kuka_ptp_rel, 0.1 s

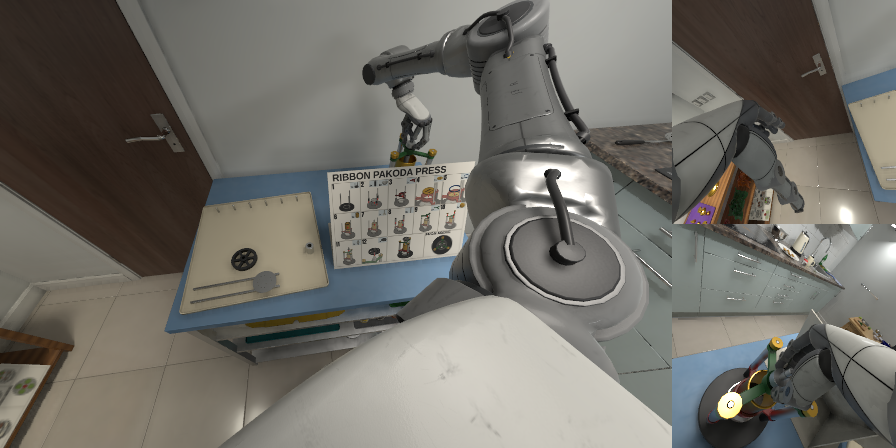R joints 91 75 -113 66 113 -105 172, 539 -651 233, 0 0 -100, -99 -15 0, 26, tips 15 28 134, 26 70 135, 7 70 135, -11 46 60. L joints 62 69 -19 124 75 -106 57, 582 313 465, 0 0 -100, -100 0 0, 104, tips 9 10 133, 25 -112 135, 7 -113 135, -11 -113 131. Torso joints 748. Base. Head -35 50. Camera 118 -45 642, 52 -37 -77, -57 -82 0

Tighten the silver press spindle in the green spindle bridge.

R: PTP_REL {A1 -0.01, A2 0.05, A3 -0.04, A4 0.02, A5 -0.01, A6 0.05, A7 -0.04}
R: GRIP(28.5)
R: SET_thumb({thumb_x -0.6, thumb_y -2.0, thumb_z 0.4})
R: SET_index({index_x -0.1, index_y 2.0, index_z 0.0})
R: SET_middle({middle_x 0.0, middle_y 1.9, middle_z 0.0})
L: PTP_REL {A1 -0.03, A2 0.02, A3 0.03, A4 0.08, A5 0.01, A6 -0.01, A7 0.05}
